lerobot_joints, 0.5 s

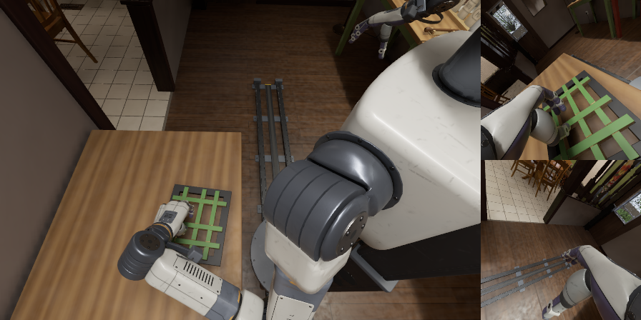R joints 8 144 -53 133 60 6 60, 338 -465 279, 0 0 -100, 100 0 0, 96, tips 15 -12 123, 21 106 124, 4 106 125, -13 107 122, -28 104 102. L joints -24 16 39 122 69 -94 -63, 295 351 64, 3 -10 -99, -65 76 -9, 24, tips 15 -28 123, 23 -67 125, 5 -67 124, -10 -42 57, -22 -41 52. Torso joints 744. Base. Camera 64 362 733, 38 -35 -86, -64 -76 3
{"right_j1.pos": 7.6, "right_j2.pos": 144.5, "right_j3.pos": -52.8, "right_j4.pos": 132.5, "right_j5.pos": 59.6, "right_j6.pos": 5.6, "right_j7.pos": 60.1, "right_grip.pos": 100, "right_thumb_x.pos": 15.0, "right_thumb_y.pos": -12.0, "right_thumb_z.pos": 123.1, "right_index_x.pos": 21.1, "right_index_y.pos": 105.6, "right_index_z.pos": 124.2, "right_middle_x.pos": 4.0, "right_middle_y.pos": 106.2, "right_middle_z.pos": 125.3, "right_ring_x.pos": -12.5, "right_ring_y.pos": 106.7, "right_ring_z.pos": 121.6, "right_little_x.pos": -28.1, "right_little_y.pos": 104.4, "right_little_z.pos": 102.2, "left_j1.pos": -24.1, "left_j2.pos": 15.5, "left_j3.pos": 38.6, "left_j4.pos": 121.6, "left_j5.pos": 68.9, "left_j6.pos": -94.0, "left_j7.pos": -63.4, "left_grip.pos": 25, "left_thumb_x.pos": 15.3, "left_thumb_y.pos": -28.3, "left_thumb_z.pos": 123.0, "left_index_x.pos": 22.9, "left_index_y.pos": -67.2, "left_index_z.pos": 124.6, "left_middle_x.pos": 5.4, "left_middle_y.pos": -66.7, "left_middle_z.pos": 124.0, "left_ring_x.pos": -10.4, "left_ring_y.pos": -41.9, "left_ring_z.pos": 57.0, "left_little_x.pos": -22.0, "left_little_y.pos": -40.8, "left_little_z.pos": 52.2, "t1.pos": 743.7, "forward.pos": 0.0, "left.pos": 0.0, "turn_left.pos": 0.0}

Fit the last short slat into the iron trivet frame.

{"right_j1.pos": 7.7, "right_j2.pos": 144.4, "right_j3.pos": -52.8, "right_j4.pos": 132.5, "right_j5.pos": 59.6, "right_j6.pos": 5.5, "right_j7.pos": 60.1, "right_grip.pos": 100, "right_thumb_x.pos": 14.9, "right_thumb_y.pos": -11.9, "right_thumb_z.pos": 123.1, "right_index_x.pos": 21.1, "right_index_y.pos": 105.6, "right_index_z.pos": 124.3, "right_middle_x.pos": 3.9, "right_middle_y.pos": 106.2, "right_middle_z.pos": 125.3, "right_ring_x.pos": -12.6, "right_ring_y.pos": 106.7, "right_ring_z.pos": 121.6, "right_little_x.pos": -28.1, "right_little_y.pos": 104.3, "right_little_z.pos": 102.2, "left_j1.pos": -29.1, "left_j2.pos": 22.8, "left_j3.pos": 43.1, "left_j4.pos": 137.7, "left_j5.pos": 78.9, "left_j6.pos": -95.6, "left_j7.pos": -45.9, "left_grip.pos": 51, "left_thumb_x.pos": 15.4, "left_thumb_y.pos": -15.2, "left_thumb_z.pos": 123.9, "left_index_x.pos": 23.9, "left_index_y.pos": -79.1, "left_index_z.pos": 125.3, "left_middle_x.pos": 6.2, "left_middle_y.pos": -79.2, "left_middle_z.pos": 124.9, "left_ring_x.pos": -9.9, "left_ring_y.pos": -39.6, "left_ring_z.pos": 64.1, "left_little_x.pos": -21.1, "left_little_y.pos": -39.2, "left_little_z.pos": 59.3, "t1.pos": 744.0, "forward.pos": -0.1, "left.pos": 0.1, "turn_left.pos": 0.0}
